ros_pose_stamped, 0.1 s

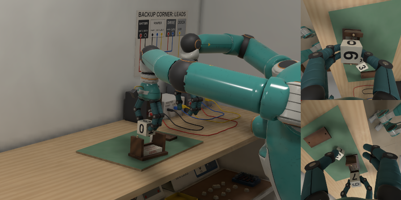R 419 -279 160, 0 0 -100, -72 70 0, 60, tips 0 -39 145, 12 38 147, -12 38 147. L 534 -143 123, 1 0 -100, 83 -55 1, 40, tips 0 29 145, 12 -28 146, -12 -28 146. Camera 208 1465 564, 19 -96 -21, -98 -20 5
right_pose: {position: {x: 0.4195, y: -0.2785, z: 0.1599}, orientation: {x: 0.388, y: -0.921, z: 0.001, w: 0.001}}
right_gripper: {position: 0.0597}
right_thumb: {thumb_x: 0.0000, thumb_y: -0.0390, thumb_z: 0.1452}
right_index: {index_x: 0.0115, index_y: 0.0378, index_z: 0.1466}
right_middle: {middle_x: -0.0115, middle_y: 0.0377, middle_z: 0.1469}
left_pose: {position: {x: 0.5339, y: -0.1428, z: 0.1230}, orientation: {x: 0.880, y: 0.474, z: 0.005, w: 0.005}}
left_gripper: {position: 0.0398}
left_thumb: {thumb_x: 0.0000, thumb_y: 0.0288, thumb_z: 0.1451}
left_index: {index_x: 0.0115, index_y: -0.0280, index_z: 0.1462}
left_middle: {middle_x: -0.0115, middle_y: -0.0282, middle_z: 0.1462}

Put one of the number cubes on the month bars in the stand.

right_pose: {position: {x: 0.4197, y: -0.2784, z: 0.1601}, orientation: {x: 0.388, y: -0.921, z: 0.001, w: 0.001}}
right_gripper: {position: 0.0602}
right_thumb: {thumb_x: 0.0000, thumb_y: -0.0392, thumb_z: 0.1452}
right_index: {index_x: 0.0115, index_y: 0.0381, index_z: 0.1467}
right_middle: {middle_x: -0.0115, middle_y: 0.0380, middle_z: 0.1469}
left_pose: {position: {x: 0.5346, y: -0.1409, z: 0.1125}, orientation: {x: 0.882, y: 0.470, z: 0.000, w: 0.004}}
left_gripper: {position: 0.0249}
left_thumb: {thumb_x: 0.0000, thumb_y: 0.0136, thumb_z: 0.1409}
left_index: {index_x: 0.0115, index_y: -0.0178, index_z: 0.1439}
left_middle: {middle_x: -0.0115, middle_y: -0.0172, middle_z: 0.1437}
